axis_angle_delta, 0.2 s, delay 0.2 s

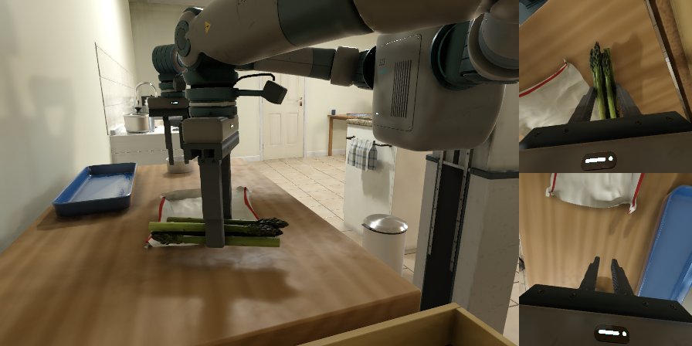R 673 -103 70, 0 0 -100, 98 20 0, 28. L 556 317 45, 0 0 -100, 20 98 0, 48. Base. Camera 539 742 235, -10 -96 -24, -99 11 -2

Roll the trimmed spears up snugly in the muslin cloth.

right position: 0.0 0.0 0.0
left position: -0.5 2.5 -0.2; rotation: 0.02 0.03 1.00 11.3; gripper: 4.6
